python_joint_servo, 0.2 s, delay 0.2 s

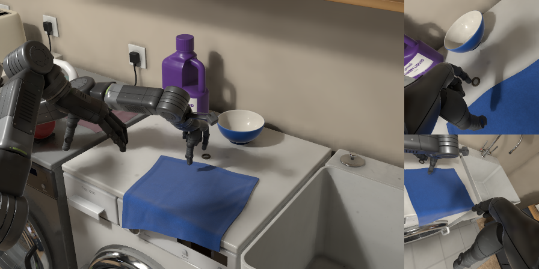R joints 146 42 -70 105 -84 109 -116, 459 -169 1083, 0 0 -100, 100 0 0, 96, tips 15 -12 123, 21 106 124, 4 106 125, -13 107 122, -28 104 102. L joints 124 -3 -93 39 66 -101 89, 723 70 891, -1 0 -100, -60 -80 1, 49, tips 15 -3 124, 15 -90 124, 6 -43 74, -10 -40 66, -22 -39 60. Torso joints 96. Camera 531 -1107 1615, 15 86 -49, 99 -17 1
right.servo_j([2.546, 0.734, -1.227, 1.827, -1.470, 1.908, -2.029])
right.gripper.move(0.096)
right.move_thumb(0.015, -0.012, 0.123)
right.move_index(0.021, 0.106, 0.124)
right.move_middle(0.004, 0.106, 0.125)
right.move_ring(-0.013, 0.107, 0.122)
right.move_little(-0.028, 0.104, 0.102)
left.servo_j([2.158, -0.057, -1.630, 0.675, 1.147, -1.762, 1.556])
left.gripper.move(0.049)
left.move_thumb(0.015, -0.003, 0.124)
left.move_index(0.015, -0.090, 0.124)
left.move_middle(0.006, -0.043, 0.074)
left.move_ring(-0.010, -0.040, 0.066)
left.move_little(-0.022, -0.039, 0.060)
torso.move(0.096)

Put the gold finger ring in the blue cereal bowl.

left.servo_j([2.136, -0.056, -1.636, 0.595, 1.125, -1.703, 1.483])
left.gripper.move(0.030)
left.move_thumb(0.015, -0.015, 0.108)
left.move_index(0.016, -0.077, 0.108)
left.move_ring(-0.010, -0.040, 0.067)
left.move_little(-0.021, -0.039, 0.060)
